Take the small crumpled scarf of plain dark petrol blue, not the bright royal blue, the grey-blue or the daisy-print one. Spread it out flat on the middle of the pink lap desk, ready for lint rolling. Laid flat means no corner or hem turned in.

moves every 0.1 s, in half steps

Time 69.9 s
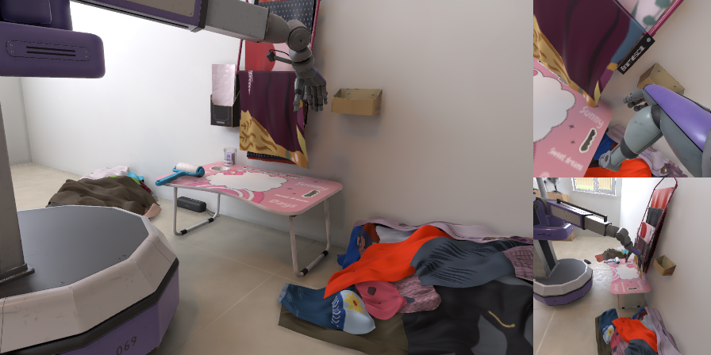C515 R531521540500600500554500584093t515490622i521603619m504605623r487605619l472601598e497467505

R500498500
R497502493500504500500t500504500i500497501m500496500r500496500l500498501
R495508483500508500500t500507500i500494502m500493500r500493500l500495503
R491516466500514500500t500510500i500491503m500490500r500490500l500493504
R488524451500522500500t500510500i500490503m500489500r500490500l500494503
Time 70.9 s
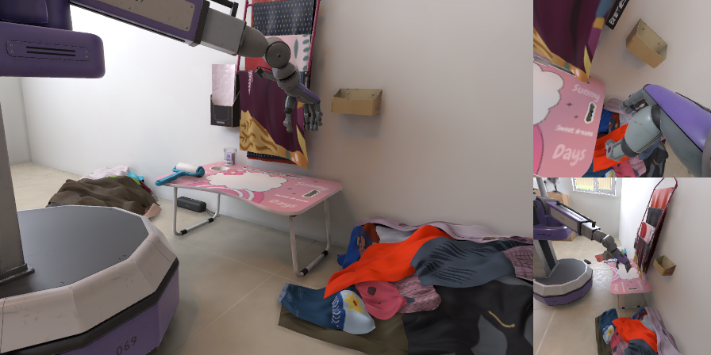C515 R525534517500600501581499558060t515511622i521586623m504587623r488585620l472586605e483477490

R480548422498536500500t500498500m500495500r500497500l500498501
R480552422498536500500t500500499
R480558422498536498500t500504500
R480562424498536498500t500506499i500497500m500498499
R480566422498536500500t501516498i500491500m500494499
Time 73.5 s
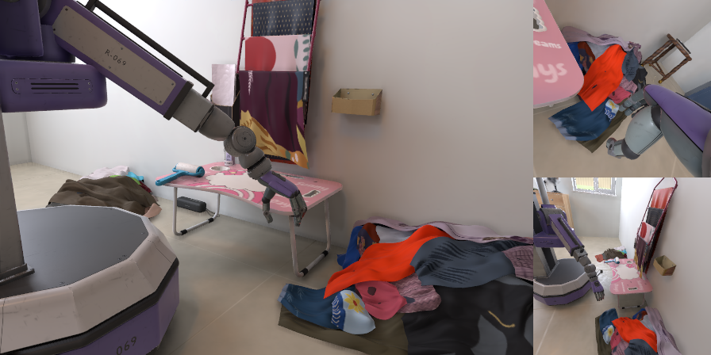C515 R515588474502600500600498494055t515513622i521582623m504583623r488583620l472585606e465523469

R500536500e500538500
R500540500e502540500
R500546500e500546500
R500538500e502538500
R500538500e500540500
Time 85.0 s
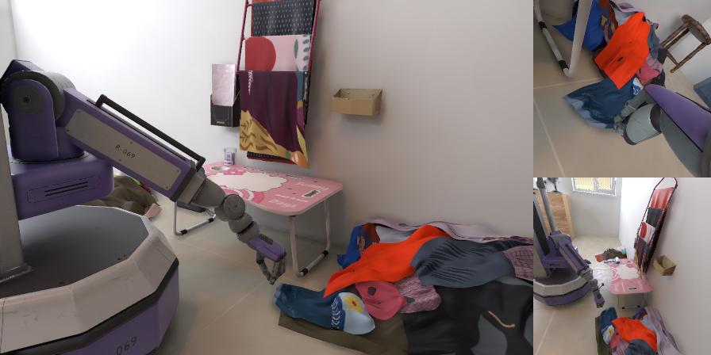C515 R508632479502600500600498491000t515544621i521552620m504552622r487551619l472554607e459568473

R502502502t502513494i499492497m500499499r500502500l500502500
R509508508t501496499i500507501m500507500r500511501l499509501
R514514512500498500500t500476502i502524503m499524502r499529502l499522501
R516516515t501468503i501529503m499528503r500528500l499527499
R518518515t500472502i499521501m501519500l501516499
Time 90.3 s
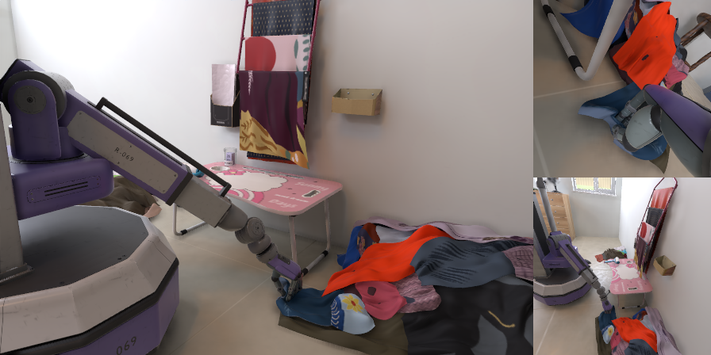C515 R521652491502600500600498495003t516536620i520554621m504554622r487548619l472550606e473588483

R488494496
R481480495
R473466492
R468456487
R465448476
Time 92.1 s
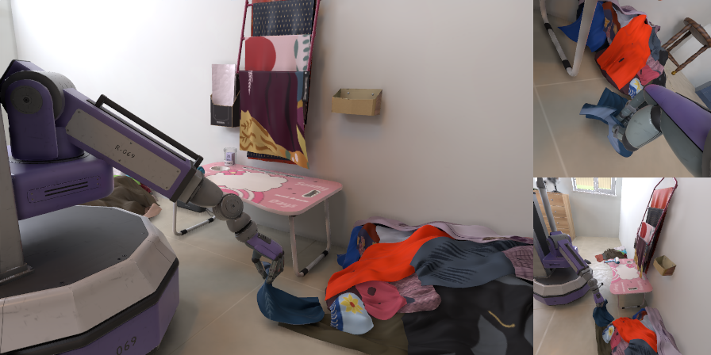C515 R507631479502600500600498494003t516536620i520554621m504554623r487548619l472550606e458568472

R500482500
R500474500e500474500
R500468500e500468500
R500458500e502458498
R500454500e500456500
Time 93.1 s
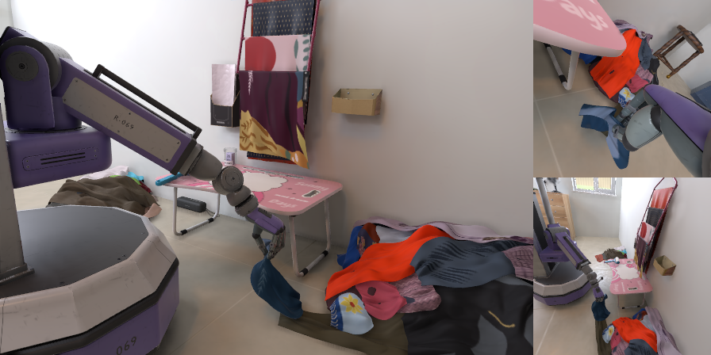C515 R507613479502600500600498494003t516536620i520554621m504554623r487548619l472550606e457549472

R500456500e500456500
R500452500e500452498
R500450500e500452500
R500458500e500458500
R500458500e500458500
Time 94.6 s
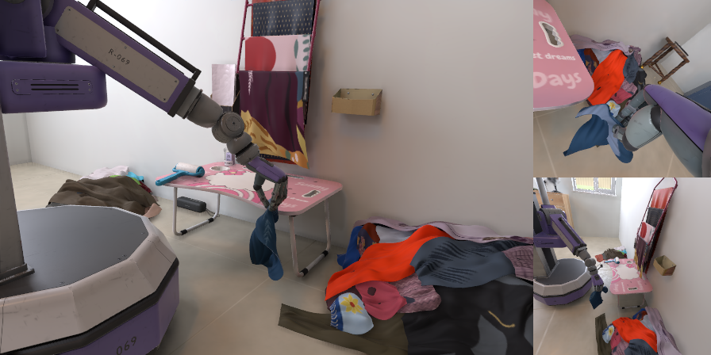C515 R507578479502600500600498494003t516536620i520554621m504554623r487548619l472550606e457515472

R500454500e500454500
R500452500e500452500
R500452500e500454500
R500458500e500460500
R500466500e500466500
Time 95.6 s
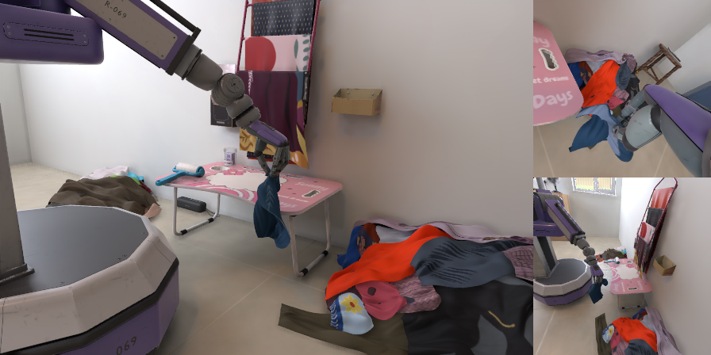C515 R507556479502600500600498494003t516536620i520554621m504554623r487548619l472550606e458492472

R500470500e500470500
R500480500
R500488500
hold
hold
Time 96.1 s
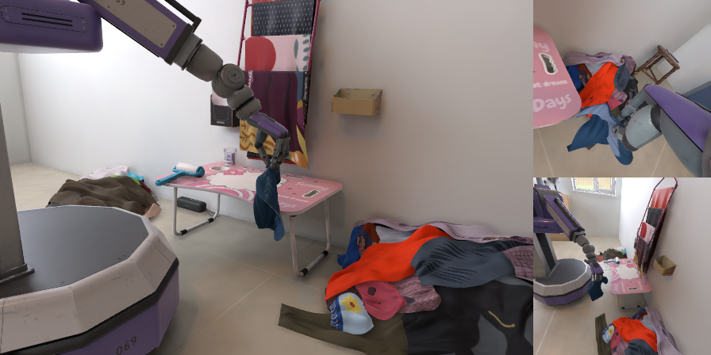C515 R507552479502600500600498494003t516536620i520554621m504554623r487548619l472550606e458488472

hold
hold
hold
hold
R505484505
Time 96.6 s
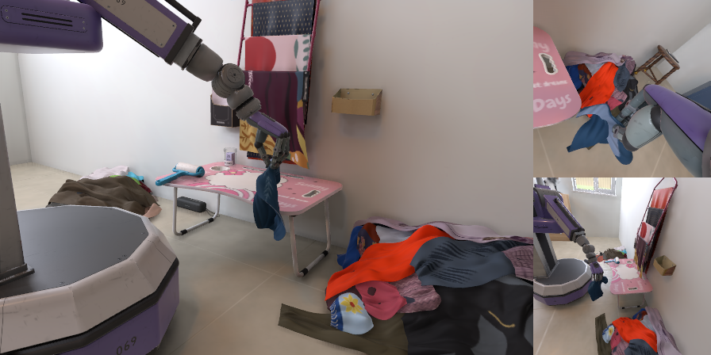C515 R507551479502600500600498494003t516536620i520554621m504554623r487548619l472550606e458488472

R514470512
R526450525
R537436534
R544434552500500498500
R549442571501502496500
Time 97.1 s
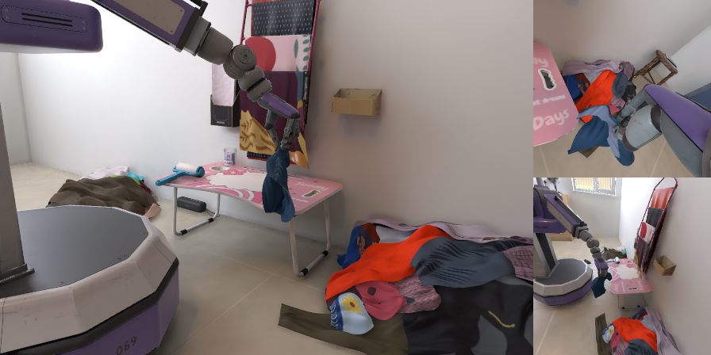C515 R514539487502600500600498494003t516536620i520554621m504554623r487548619l472550606e464478478

R548464589499504494500
R545486598499504492500
R542500604499504492500
R540504604500506490500
R540506604500506490500
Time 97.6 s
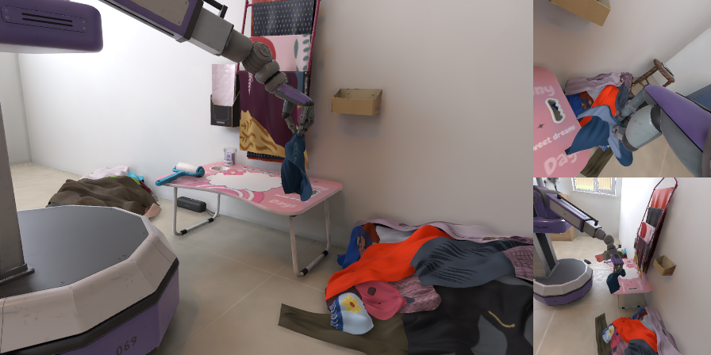C515 R526535512508600498599492490003t516536620i520554621m504554623r487548619l472550606e474478502

R540506604502504490500i500485494
R537504597501504492500
R531504584501504494500m500493497
R524504563501504494500t501518493i497484494m500492497
R517502543t501519492m500492497
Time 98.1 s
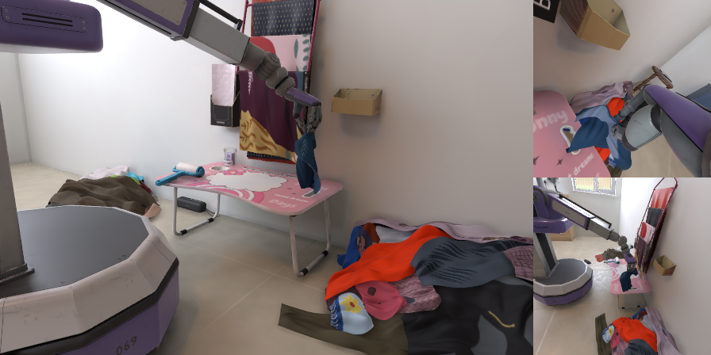C515 R535536534514599498598486486002t517536620i523553621m504553623r487548619l472550606e481482523

R508498524t501520492i495484493m501492497
R501498506500500498500i493488495m501492497
Rt502521492
Ri496486494
R500498500m500492496
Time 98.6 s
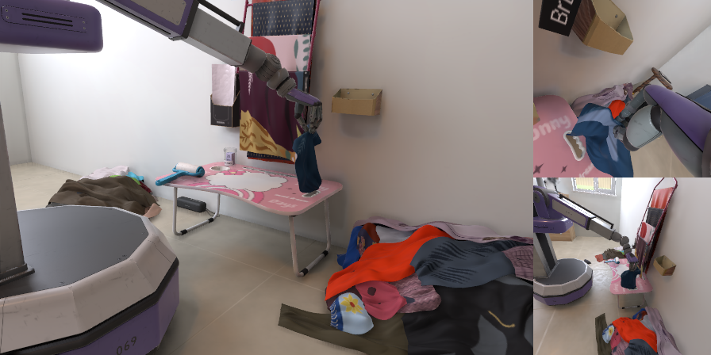C515 R537537538516599498598484485001t514536621i521552620m504552623r487548619l472550606e482482526

hold
Rt503522491m501491496
R500496498
hold
hold
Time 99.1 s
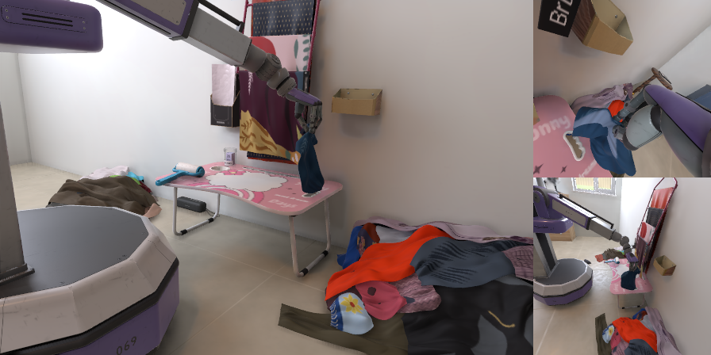C515 R537536538516599498598484485000t515536621i525550620m504552624r487548619l472550606e482482526

hold
hold
hold
hold
hold
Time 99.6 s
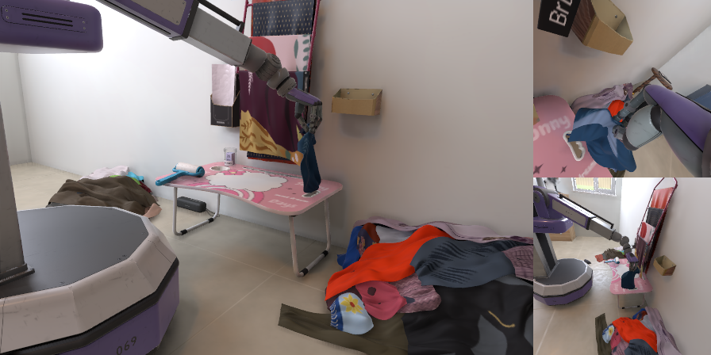C515 R537536538516599498598484485000t515536621i525550620m505552624r487548619l472550606e482482526

hold
hold
hold
hold
R498500502
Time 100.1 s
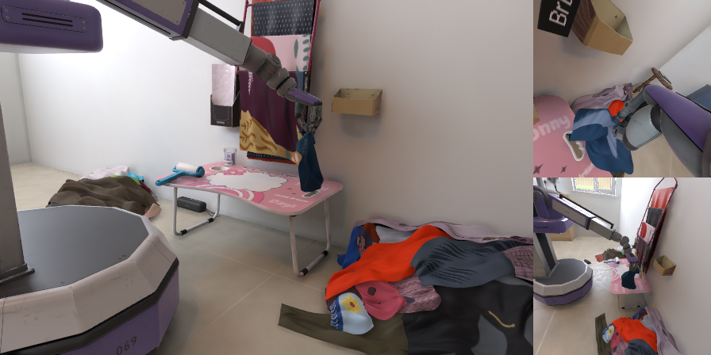C515 R537536538516599498598484485000t515536621i525550620m505552624r487548619l472550606e482482526

R489508506
R477518515
R461530526
R450542536
R440550543
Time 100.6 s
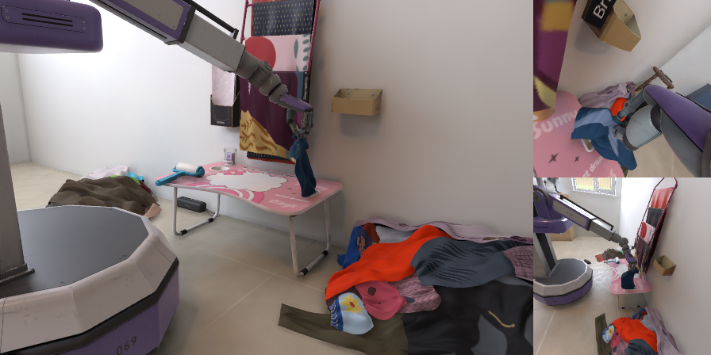C515 R530543543516599497598484485000t515536621i525550620m505552624r487548619l472550606e476488531

R434556546
R431556548
R433554548
R433550550500498502500
R435546550
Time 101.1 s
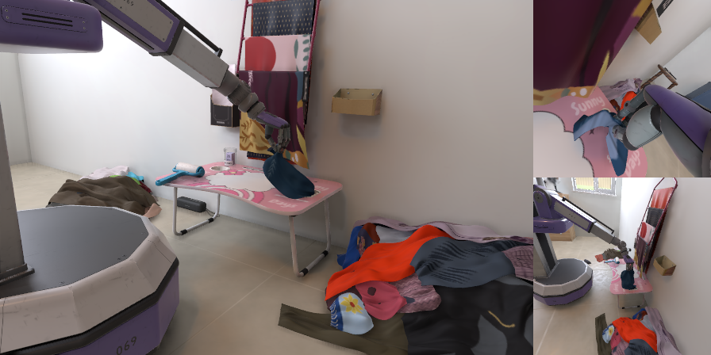C515 R512557556516599497598484486000t515536621i525550620m505552624r487548619l472550606e462500542

R435544550
R437542553502498500500
R435540552502496500500
R437538551500496502500
R437534551500496502500
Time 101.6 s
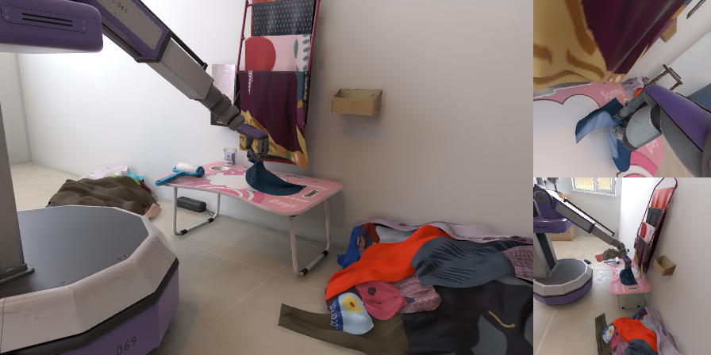C515 R497567568516599498598483487000t515536621i525550620m505552624r487548619l472550606e448510553

R438532547
R441526541502496502500
R441520539502494502500
R444518535
R448520532500496500500
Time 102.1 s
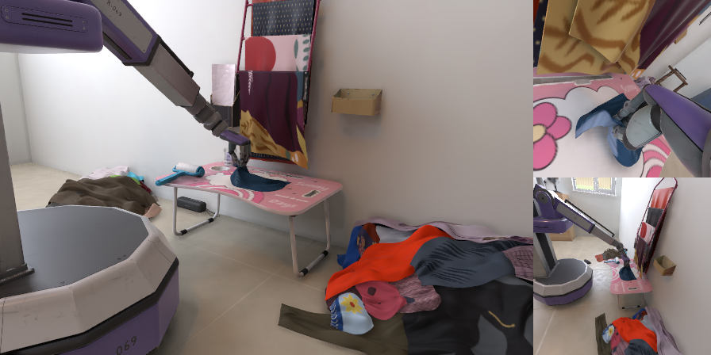C515 R480575581516599498598484491000t515536621i525550620m505552624r487548619l472550606e435516562

R466526521
R487530508
R500532500
R505530497
R507528495
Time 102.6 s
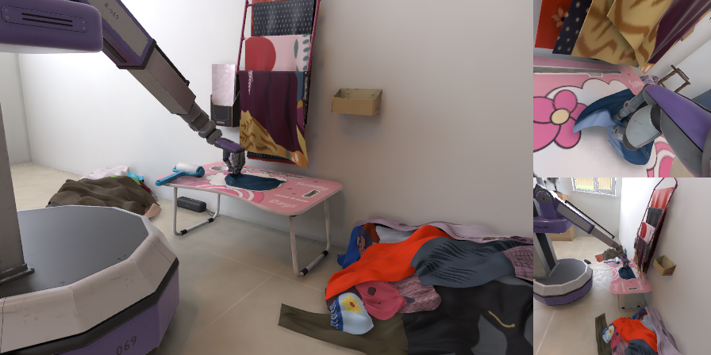C515 R476583584516599498598484492000t515536621i525550620m505552624r487548619l472550606e432524565

R507526495
hold
R500506498
hold
hold
Rt499499500i500504501m500504500r500504501l500504501
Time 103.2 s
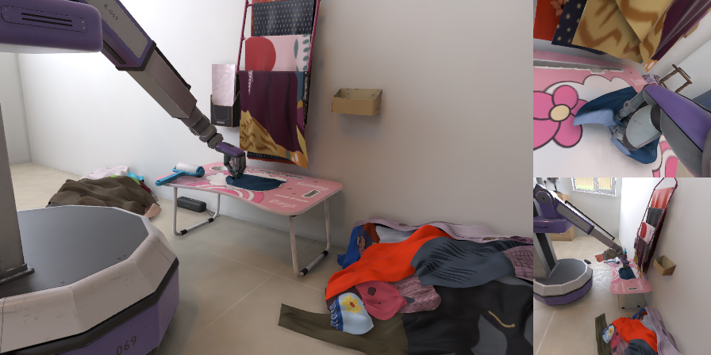C515 R477586583516599499598484492000t515536621i525550620m505552624r487548619l472550606e432526564

Rt498497500l498505501
Rt498497501i501506502m500504501r501504501l498506501
Ri500507502m500504500r501504501l499506501
Ri500507501m500504500r501504500l499507501
Ri500507501m500504500r501504500l498508501
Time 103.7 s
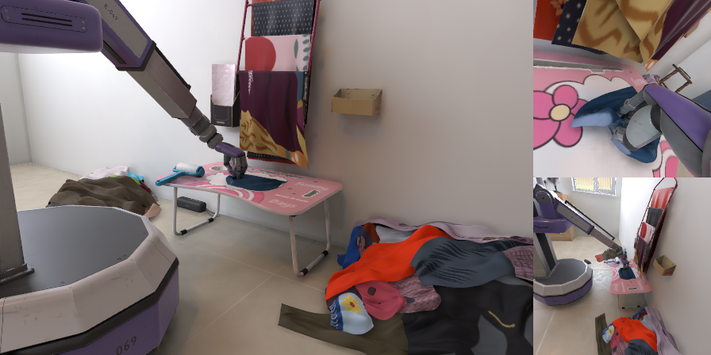C515 R476586583516599499598484492009t514536621i525560622m505559624r488554621l470560608e432526564

Ri499507501m500504500r501505501l499507501
Ri499507501m500504500r501507501l500507500
Ri499507501m500504500r500507501l500506500
Ri498508501m500505500r500507501l500506500
Ri498507500m500505500r500508501l501506500
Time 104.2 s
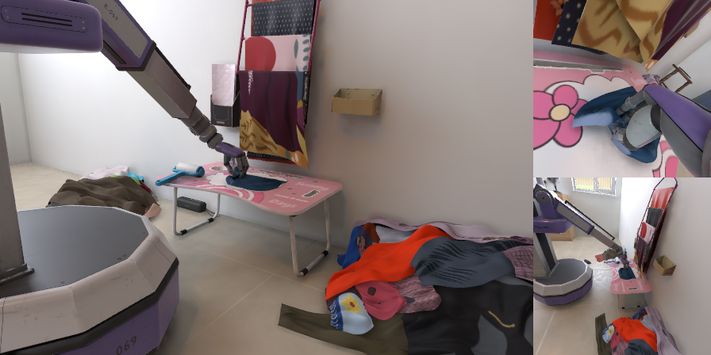C515 R476586583516599499598484492018t514536621i523572624m505566624r489564622l469570608e432526564

Ri498507500m500506500r500508501l501506499
Ri497507500m500507501r500508501l501506499
R496504501i498507500m500507501r500508500l501506499
R483504505i499507500m500507501r500507500l502506499
R472502508i500507499m500507500r499507500l502506499
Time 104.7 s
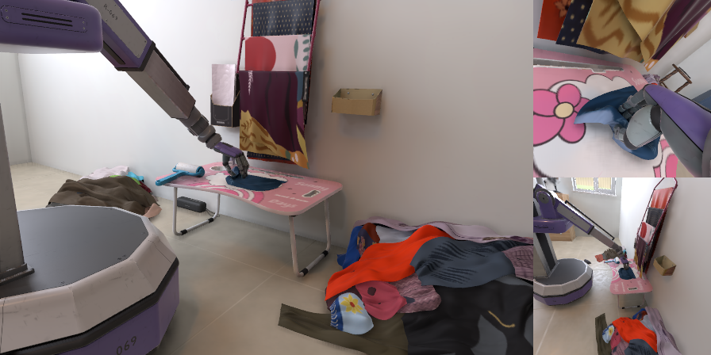C515 R475587584516599499598484492025t513538620i521581624m505575625r489576623l471579607e431527565

R466502511i500507499m500507500r499508500l502506498
R462502512i500507499m500507500r499507500l502506498
R461500514i500507499m500507500r500507499l502506498
R470486509i500507499m500507500r500506499l501506498
R485462506i500507498m500506499r500506499l500506498
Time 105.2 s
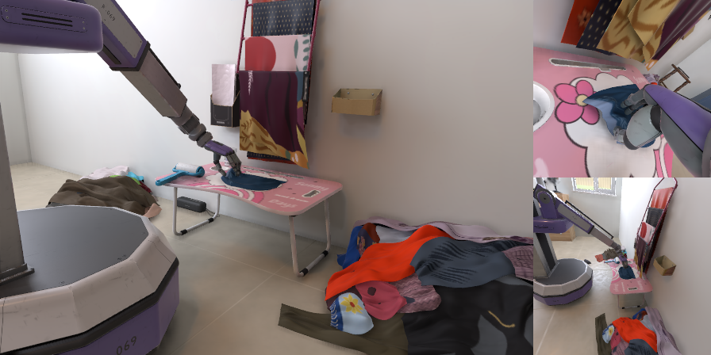C515 R466585587516599499598484492041t513534622i521593622m504587625r488587622l474589604e424526567

R506448501i500506499m500506499r500507499l499505498
R529452499m500506499r500507499l499505498
R541466497m500507499r500506498l499505498
R541480499m500507499r499506498l499505498
R529492499t501501499
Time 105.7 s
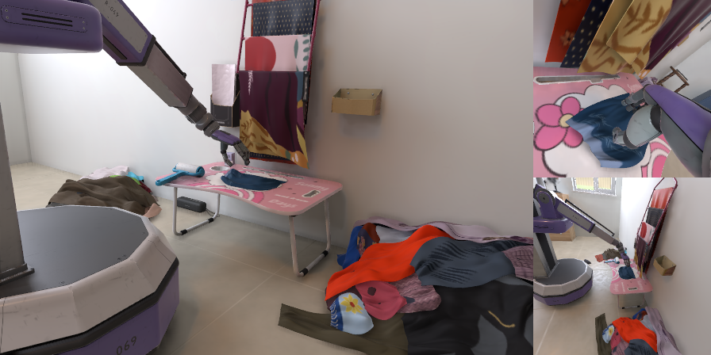C515 R474576587515599498598485492050t513533622i521598621m504597624r488597620l472597601e429517567

R514496500t500500499m500503499r500503499
hold
Rt500500499
hold
R496498497t501479502i500497501m500496500r500496500l500497502
R489490492500496502500t502464501i501500500m500499500r500499500l500499500
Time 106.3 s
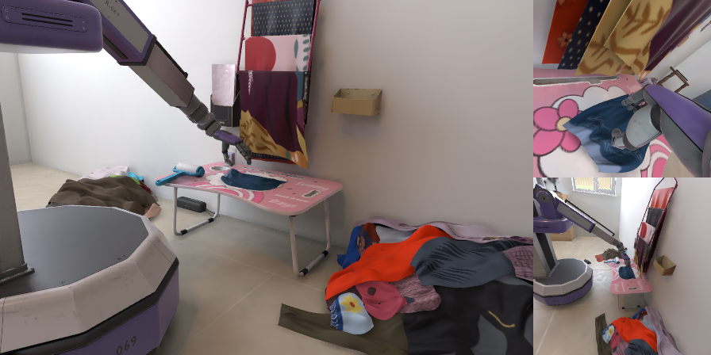C515 R474576587516599499598484492053t513529621i521597621m504598623r488598619l472597601e430517567

R478480484499494504500t502464501i500503499m500504500r500503500l500502499
R460466473499490506500t501474499i500507498m500509500r500506501l500506497
R445454463501486506500i500506498r500504501
R434444455501484508500r500501501
R429440452498482510500r500503499
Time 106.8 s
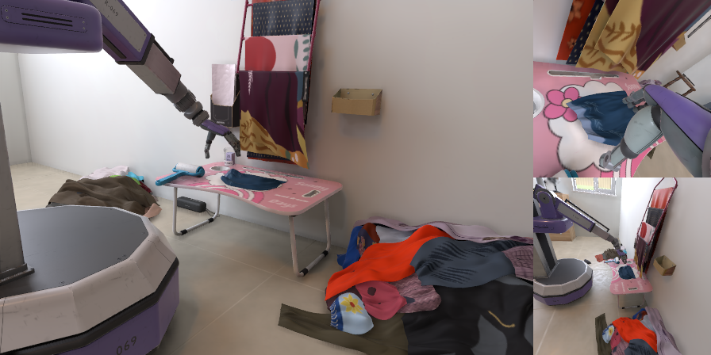C515 R461565578510599500599490504093t515490622i521603619m504605623r488602620l472601599e422506556

R423438449498482512500r500503499
R425438451500482512500
R431444452500482510500
R440450458498484510500
R453462468499488508500
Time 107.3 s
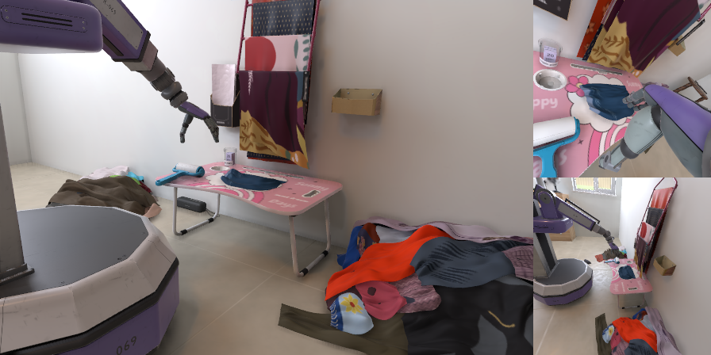C515 R443551566502600500598498519093t515490622i521603619m504605623r488605619l472601598e409489538

R469474479499492506500
R484486489
hold
hold
hold
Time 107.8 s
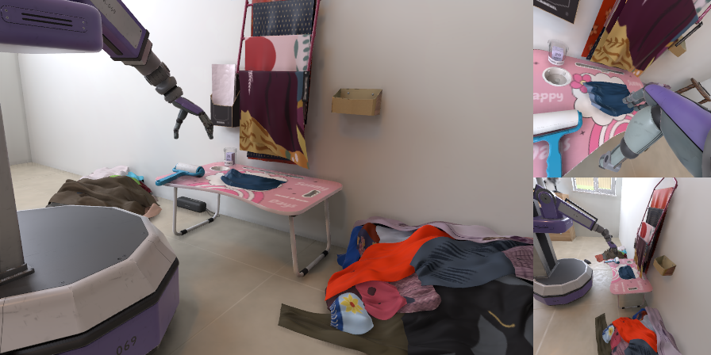C515 R440548564500600500598500521093t515490622i521603619m504605623r488605619l472601598e406485534

hold
hold
hold
hold
hold
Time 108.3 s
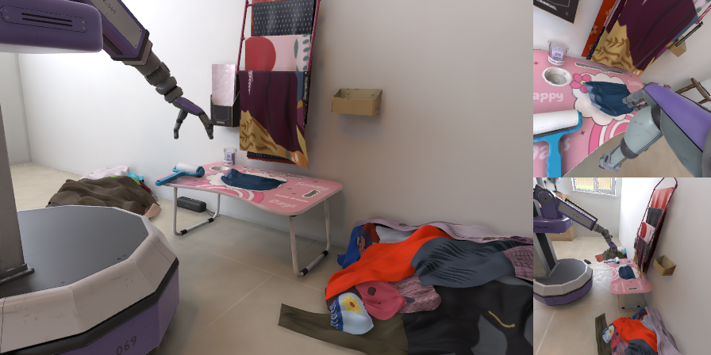C515 R440548564500600500598500521093t515490622i521603619m504605623r488605619l472601598e406485534

done
